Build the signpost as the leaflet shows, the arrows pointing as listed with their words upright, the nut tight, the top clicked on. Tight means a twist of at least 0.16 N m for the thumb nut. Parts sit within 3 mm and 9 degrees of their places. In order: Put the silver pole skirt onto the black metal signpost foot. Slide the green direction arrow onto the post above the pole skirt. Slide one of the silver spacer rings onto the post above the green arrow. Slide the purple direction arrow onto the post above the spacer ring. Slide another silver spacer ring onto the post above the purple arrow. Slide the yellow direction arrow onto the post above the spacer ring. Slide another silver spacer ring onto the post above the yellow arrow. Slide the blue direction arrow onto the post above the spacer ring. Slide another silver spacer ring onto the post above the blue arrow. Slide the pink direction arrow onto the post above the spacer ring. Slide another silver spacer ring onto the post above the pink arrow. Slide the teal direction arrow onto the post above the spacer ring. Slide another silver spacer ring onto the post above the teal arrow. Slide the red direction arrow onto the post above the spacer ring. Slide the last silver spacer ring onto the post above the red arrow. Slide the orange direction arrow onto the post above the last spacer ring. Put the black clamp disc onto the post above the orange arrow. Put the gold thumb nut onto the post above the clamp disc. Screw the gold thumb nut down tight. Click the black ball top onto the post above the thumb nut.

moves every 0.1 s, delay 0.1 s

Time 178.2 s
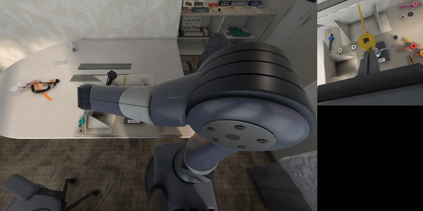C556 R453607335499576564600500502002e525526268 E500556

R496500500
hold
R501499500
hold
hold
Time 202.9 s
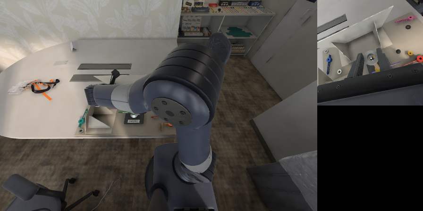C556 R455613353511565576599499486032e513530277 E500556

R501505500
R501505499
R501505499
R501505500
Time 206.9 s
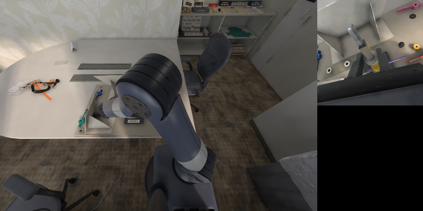C556 R455638354511565576599499486032e500538283 E500556

R501505500
R500505500
R501505500
R501505499
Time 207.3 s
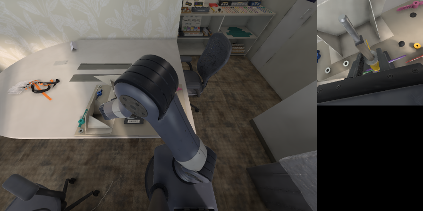C556 R455640354511565576599499486032e498539284 E500556

R501505500
R500505500
R501505500
R501505499
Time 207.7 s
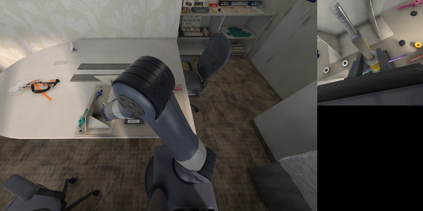C556 R455643354511565576599499486032e497540285 E500556

R501505499
R501505500
R501505500
R501505500
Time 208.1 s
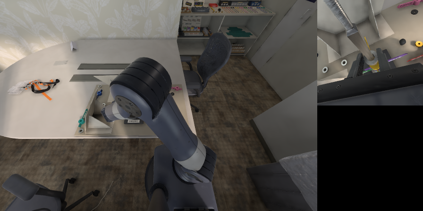C556 R455645354511565576599499486032e495541286 E500556

R501505499
R501505499
R501505499
R501505500
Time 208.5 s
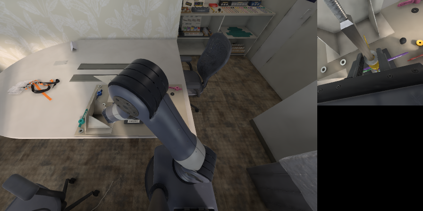C556 R455648353511565576599499486032e494542286 E500556

R500505500
R500505500
R501505499
R501505499
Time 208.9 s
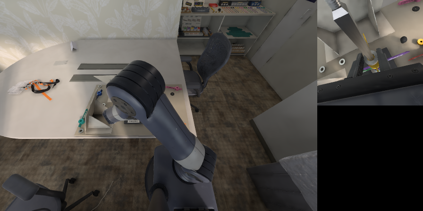C556 R455650353511565576599499486032e492543287 E500556

R501505500
R501505500
R501505500
R501505500
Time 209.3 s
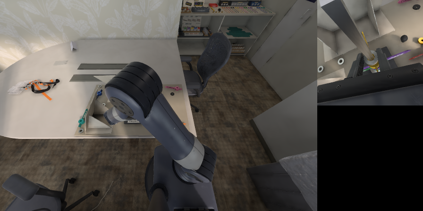C556 R455653353511565576599499486032e491545288 E500556

R501505500
R501505499
R501505499
R501505500
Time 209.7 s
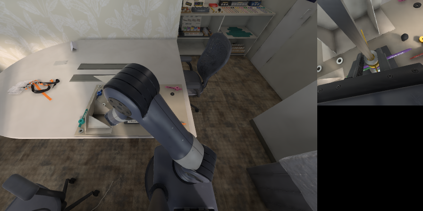C556 R455655353511565576599499486032e489546288 E500556

R501505500
R501505500
R501505499
hold
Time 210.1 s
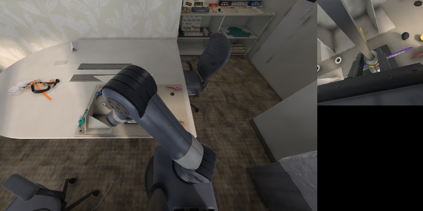C556 R455658354511564576599499486032e488547289 E500556

hold
hold
R501499500500500500500
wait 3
R501500500500500500516
hold
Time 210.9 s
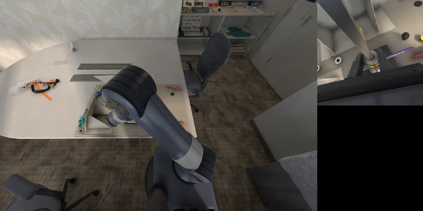C556 R455658354511564576599499486034e488548289 E500556

hold
hold
hold
hold
R501496495
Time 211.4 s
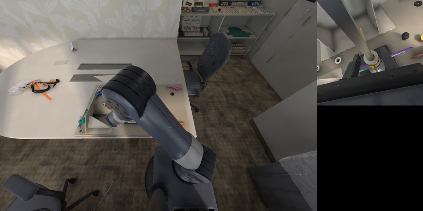C556 R455658354511564576599499486048e488548289 E500556

R501493489
R501488482
R501484478
R501476477
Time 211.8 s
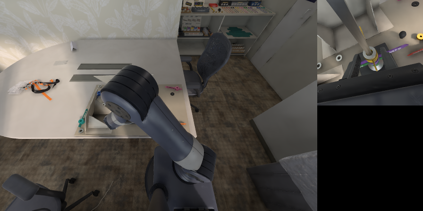C556 R455653347511564576599499487048e490544284 E500556

R501469478
R501464483
R501462490501501500496
R501460495
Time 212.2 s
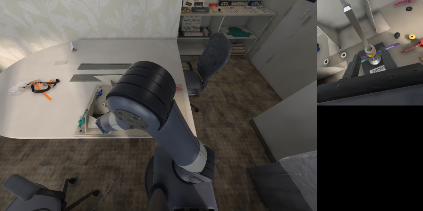C556 R455638340511564576599499486048e500536277 E500556

R501460497500500500493
R501464499
R501470500500500500496
R501476500
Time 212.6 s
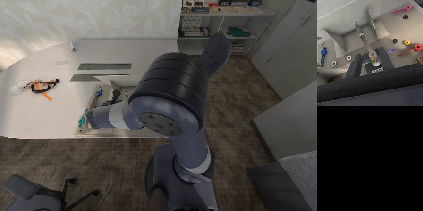C556 R455623339511564576599499486037e510531273 E500556

R501479500499500500496
R501485500
R501490500
hold
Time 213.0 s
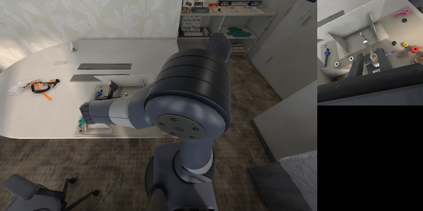C556 R455616339511564576599499486033e514529272 E500556

hold
R501499500
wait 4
R502500501
hold
R501500500
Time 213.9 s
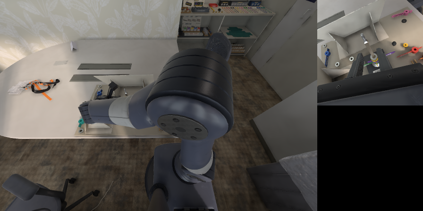C556 R455616339511564576599499486033e514529271 E500556

hold
hold
R501497500
R501490500e500491500
R501482500e500482500
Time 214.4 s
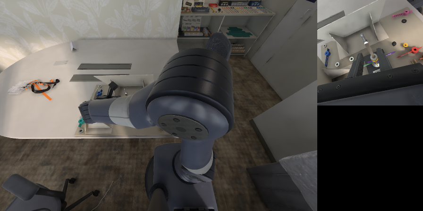C556 R455614339511564576599499486033e514528271 E500556

R501479500e499478500
R501481500e499479500
R501486500e499485500
hold
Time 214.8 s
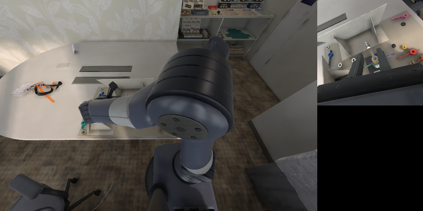C556 R453615339511564576599499486033e512529271 E500556

hold
R501499500
hold
hold
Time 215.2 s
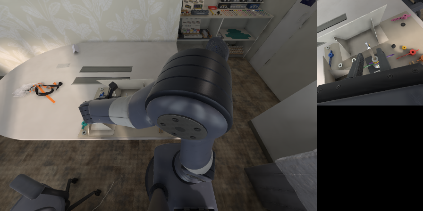C556 R451617338512564576599499485033e509530270 E500556

B500501500
B500506500
B501516500
B501526500
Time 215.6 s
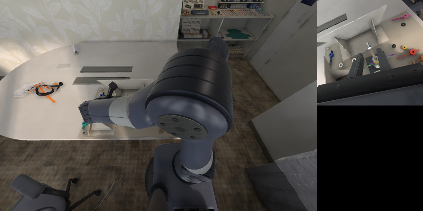C556 R449617338511564576599499486033e506530271 E500556

B501535500
B502543500
B502550500
B503557500
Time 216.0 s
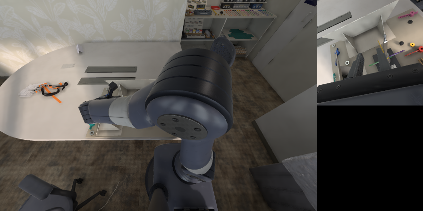C556 R445615342512564576599499485033e503528274 E500556

B503562500
B503566500
B502568500
B503569500
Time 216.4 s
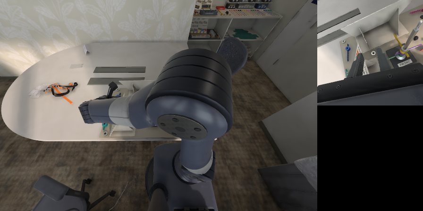C556 R445613340512564575599499485033e503527272 E500556

B503568500
B503565500
B502561500
B502556501
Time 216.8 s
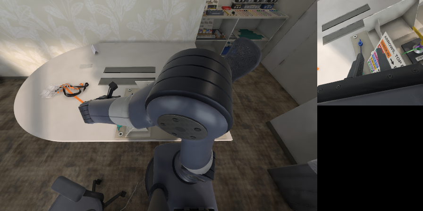C556 R446616339512564575599499485033e504530271 E500556

B502550500
B502542500
B502534500
B501525500
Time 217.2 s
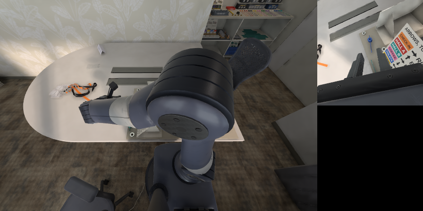C556 R449615340513564575599499484033e507528271 E500556

B500516500
hold
hold
hold
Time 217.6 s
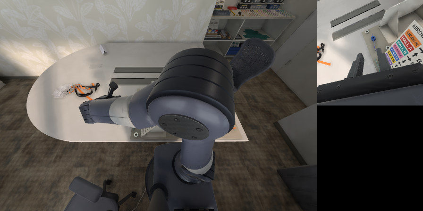C556 R453615339512564576599499485033e511529271 E500556

hold
R500501501
R501505504499500500500
R502510509497501500500
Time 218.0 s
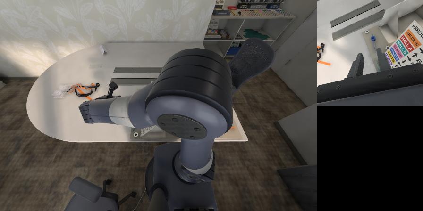C557 R452617340512565575599499485033e510529272 E500556

R502517515495501499500
R502523520494501499500
R502529525493501500500
R502532528493501500500
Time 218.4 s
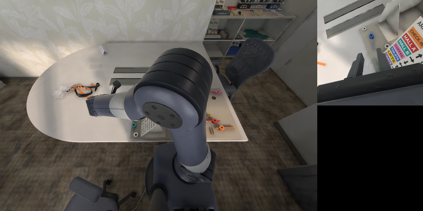C557 R452626348514571569599497484033e504533278 E500556

R502535529492502501500
R502535528492502501503
R502535529493502502500
R501534530493502502497
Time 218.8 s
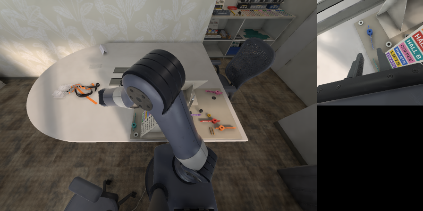C557 R453642361515579560598496481036e496540290 E500556

R502533530494501503500
R502534529495501503500
R503534527495502503500
R504535525496502503500
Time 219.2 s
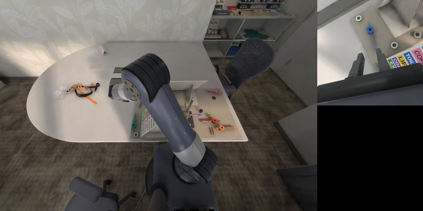C557 R453657374513584552598498479030e491549303 E500556

R505538525498501502500
R506539523498501502497
R506541520
R507540518500500501497
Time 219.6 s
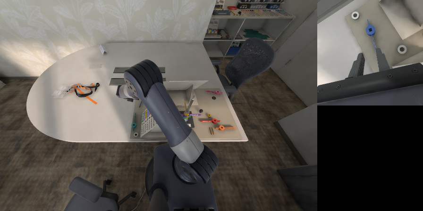C557 R455675384512586549597499477027e488561314 E500556

R507536515
R506530511
R506525508
R505519507
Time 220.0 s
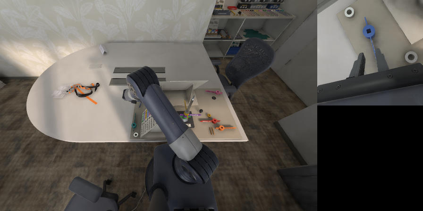C557 R458689390512586549597500477027e486572321 E500556

R504513505
R502508503
R502504501
hold
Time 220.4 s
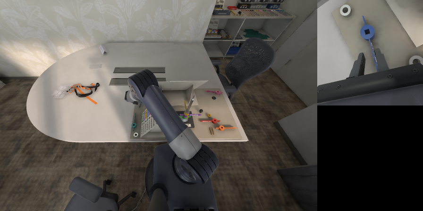C557 R459694392512586549597500477027e485576324 E500556

hold
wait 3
R500498499
hold
hold
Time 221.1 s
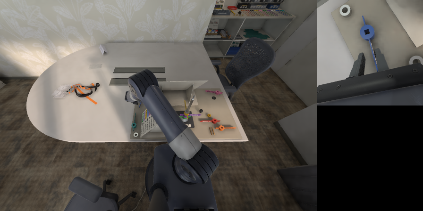C557 R459693392512586549597500477027e485575324 E500556

hold
R501500500499500500497
R502503501499500501507
R502504501
R502504501500500500495
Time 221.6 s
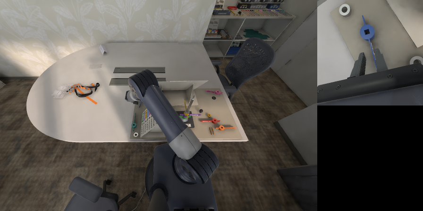C557 R459695392511587548597500477024e485576324 E500556

R502504502
R503505502
R502504502
R502503501
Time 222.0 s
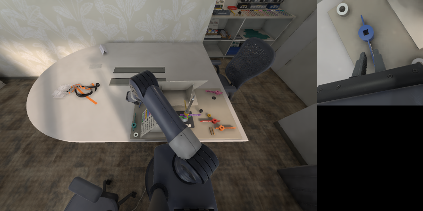C557 R459697393511587548597500477019e485578325 E500556

R502504501500499500500
R502504501
R502504502
R502504502
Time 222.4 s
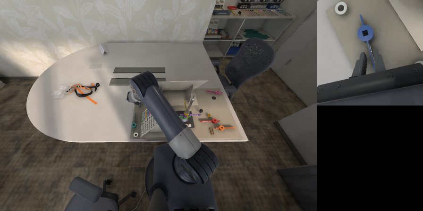C557 R460699394511587548598500478019e485580326 E500556

R502504501
R502503501
R502502501500500501500
hold
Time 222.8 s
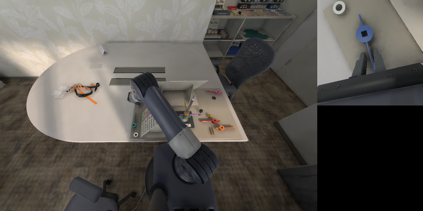C557 R461701395511587548598500478019e486581327 E500556

hold
R501499499500500500481
hold
hold
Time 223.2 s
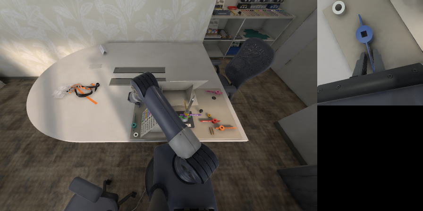C557 R461701395511587548598500478008e486581327 E500556

hold
hold
hold
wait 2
R500492499
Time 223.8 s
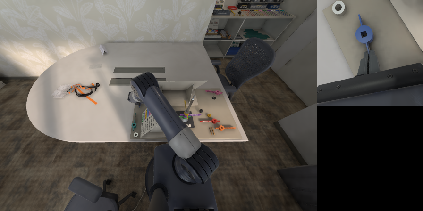C557 R461701395511587548598500478002e486581327 E500556

R500483499
R501474499
R501467498
R499460496500502500500
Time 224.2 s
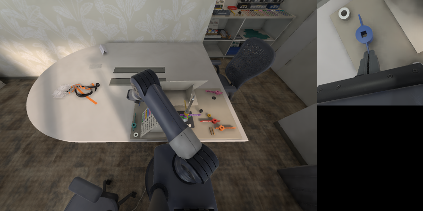C557 R461691395510587548598501478002e488574325 E500556

R498454494500504500500
R498452493500504500500
R499452492500504500500
R499452491500505499500
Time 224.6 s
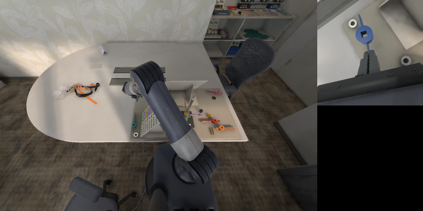C557 R459671392513587548596501473002e491561317 E500556

R499453491500505499500
R499452492500505500500
R499452492500505500500
R499453492500505500500
